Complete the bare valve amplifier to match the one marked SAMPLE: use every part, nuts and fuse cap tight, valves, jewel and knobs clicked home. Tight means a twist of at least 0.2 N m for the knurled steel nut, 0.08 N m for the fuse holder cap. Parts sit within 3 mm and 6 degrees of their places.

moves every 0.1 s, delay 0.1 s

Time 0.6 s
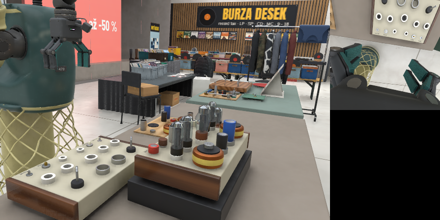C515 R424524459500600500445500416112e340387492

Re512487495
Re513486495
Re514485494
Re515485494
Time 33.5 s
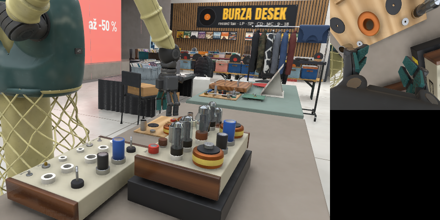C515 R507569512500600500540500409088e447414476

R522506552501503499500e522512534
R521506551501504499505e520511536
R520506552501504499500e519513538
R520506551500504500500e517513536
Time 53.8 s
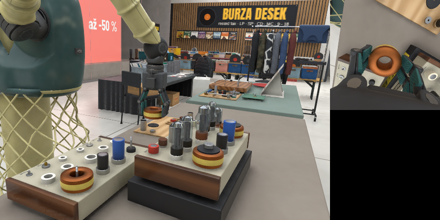C515 R492563483500600500596500472075e419419440

R481480451500484500500e451506467
R482482452499485500500e452508470
R482486453499485500500e455511473
R483497456499485501500e463515476
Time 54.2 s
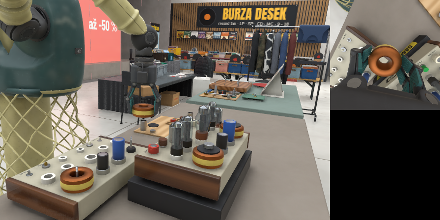C515 R483556462501600500600500496075e398422425

R485509461500487501500
R490521474500492500500
R495529487499496500500
R498529496
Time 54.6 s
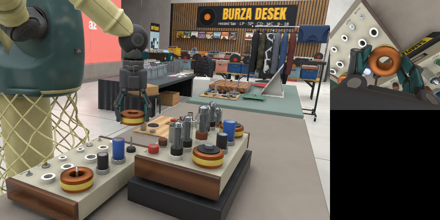C515 R477559446500600501599500514075e385429416

R500525501e514512499
R500520502
R499516500
R500511500
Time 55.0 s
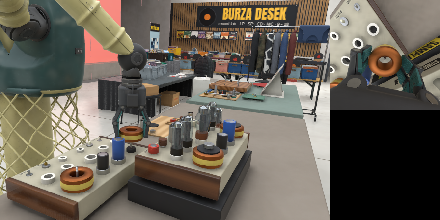C515 R476572445499600500599501516075e392434416

R500506501
R500501502
hold
hold
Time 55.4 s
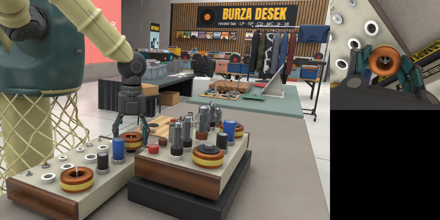C515 R476576444500600500599500515075e394436416

hold
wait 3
R500496502
hold
hold
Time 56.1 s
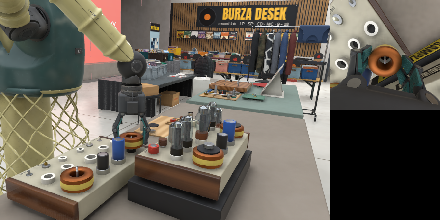C515 R476576445500600500599500515075e394435416

hold
R499501501
R499504501
R500505500
R500503500
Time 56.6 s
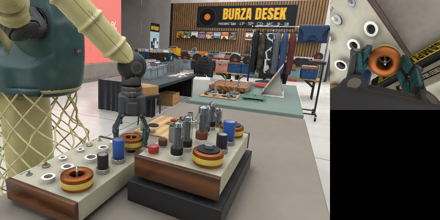C515 R476578445500600500599500515075e395436416

R500501501
hold
hold
hold
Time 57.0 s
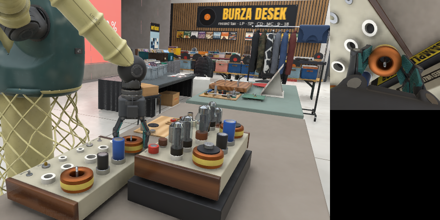C515 R476579445500600500599500515075e396437416

R499499501
R499502501
R500503501
R500501501
R500499501
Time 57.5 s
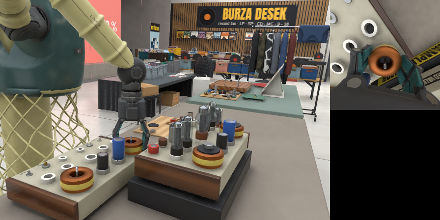C515 R476581445500600500599500515075e397437416

hold
hold
R499500501500500500514
hold
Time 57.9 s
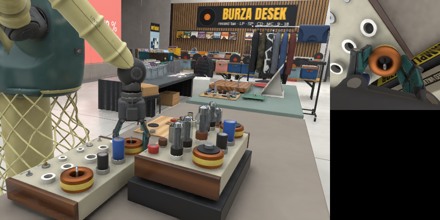C515 R476581445500600500599500515075e397437416

hold
hold
hold
hold
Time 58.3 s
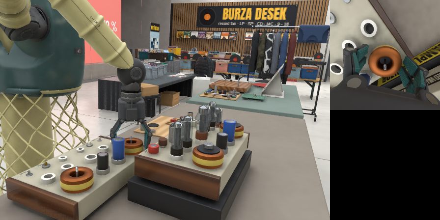C515 R476581445500600500599500515089e397437416

hold
R500494501
R500487501500500500503e491497498
R502478504500499500503e489493499
R503474510500498500492e492488502
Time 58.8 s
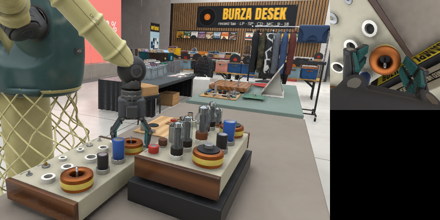C515 R476579445500600500599500515091e395437416

R508473523500496500500e503485508
R511477535500494501495e514485513
R515485545500492501500e526487518
R517495550500491500495e535491522
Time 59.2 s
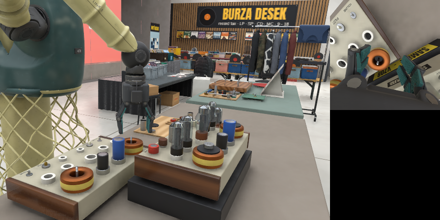C515 R479568454500600500598500521078e396431419

R518501553500490500500e539495524
R518502554500490500494e540497526
R518502553500491500500e538498526
R517502553501491500495e537500527
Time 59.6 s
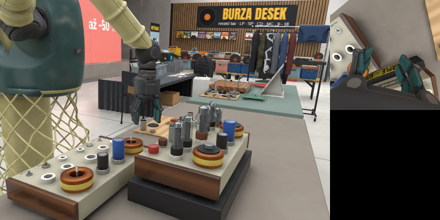C515 R488567476500600499594501535066e413428429

R518502554501490500500e537501529
R519502554501490499495e536502530
R518503553501490499500e535503531
R518502552501490500495e534504532
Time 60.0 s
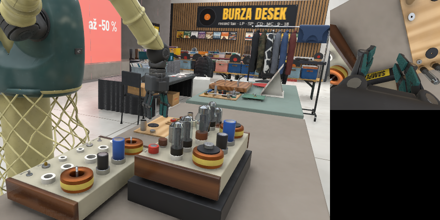C515 R496568498500600500588501548055e430428442

R518502552500491500500e532506532
R518502553500491499495e531507534
R518502552501490499500e529508534
R518501552501490500495e528510534
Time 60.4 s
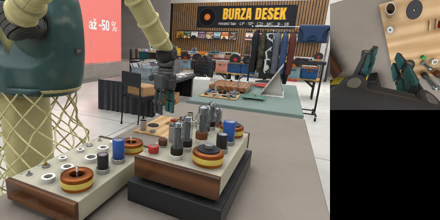C515 R504569521500600499580501560045e445430456

R517502552500491500500e527510535
R517502554500491499500e526511536
R518503553501490499500
R518503552501490500500
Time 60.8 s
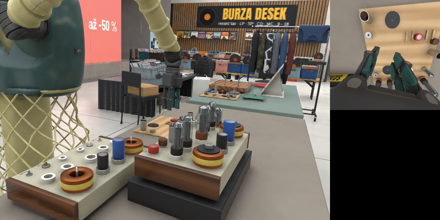C515 R513570543500600499571501571040e457434472

R519503552500491500500
R519503554500491499500e520516538
R518503552500491499500
R517504548501491499500
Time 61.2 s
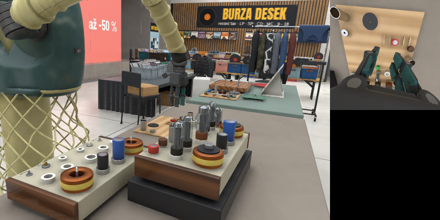C515 R521572566499600499560501580040e467440488

R514508540501492499500
R511514534501494500500e513522526
R508517525500496500500e510520520
R506518516500497499500e508518515
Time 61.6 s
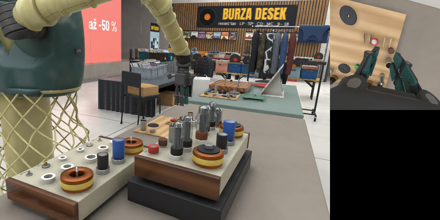C515 R528575584499600500550500587040e474448502

R503515507e504510508
R501511502
R501505500
hold
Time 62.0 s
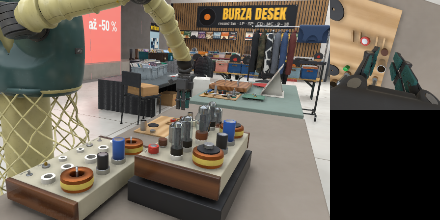C515 R530582588500600500548500588040e476454507

hold
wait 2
R500500500
R500501499
hold
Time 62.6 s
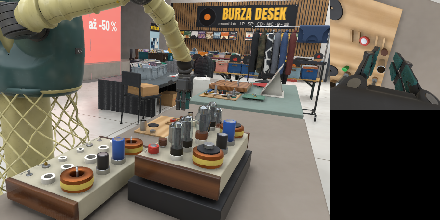C515 R530582588500600500548500588040e476454507

hold
hold
R499505500
R499510499
R499516499
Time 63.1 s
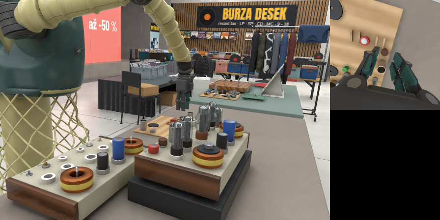C515 R530583588500600500548500588040e476454507

R499519499
R499518500
R500515500
R500512500e502510500
